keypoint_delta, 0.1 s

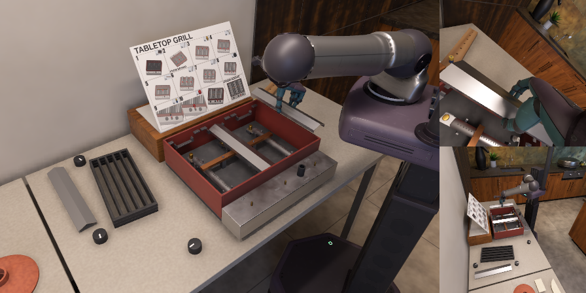R 244 661 1032, 0 100 -1, 77 1 63, 54, tips 15 11 124, 24 80 125, 6 79 126, -10 43 56, -22 42 51. Base. Camera 833, 0 64 77, 100 -1 0

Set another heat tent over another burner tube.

R472501476511501508488501488t501513499i499494500m501494499r500500500l501500500 B500500500
